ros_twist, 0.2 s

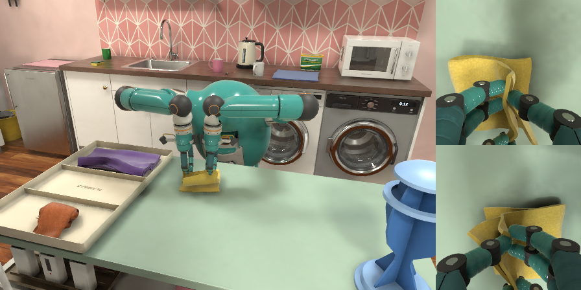R 525 -13 873, -4 5 -100, -97 -24 3, 0, tips 0 -4 142, 12 8 145, -12 6 145. L 503 65 873, -1 -5 -100, 97 24 -3, 0, tips 0 7 142, 12 -9 145, -12 -11 145. Base. Camera 1433 367 1408, -88 -26 -41, -29 96 1

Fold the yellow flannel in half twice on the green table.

right_twist: {linear: {x: -0.002, y: 0.000, z: 0.000}, angular: {x: 0.00, y: -0.01, z: 0.00}}
right_gripper: {position: 0.000}
right_thumb: {thumb_x: 0.000, thumb_y: 0.005, thumb_z: -0.003}
right_index: {index_x: 0.000, index_y: -0.005, index_z: 0.000}
right_middle: {middle_x: 0.000, middle_y: -0.006, middle_z: -0.003}
left_twist: {linear: {x: 0.000, y: 0.000, z: 0.000}, angular: {x: 0.00, y: 0.00, z: 0.00}}
left_gripper: {position: 0.000}
left_thumb: {thumb_x: 0.000, thumb_y: 0.000, thumb_z: 0.000}
left_index: {index_x: 0.000, index_y: 0.000, index_z: 0.000}
left_middle: {middle_x: 0.000, middle_y: 0.000, middle_z: 0.000}
cmd_vel: {linear: {x: 0.000, y: 0.000}, angular: {z: 0.00}}
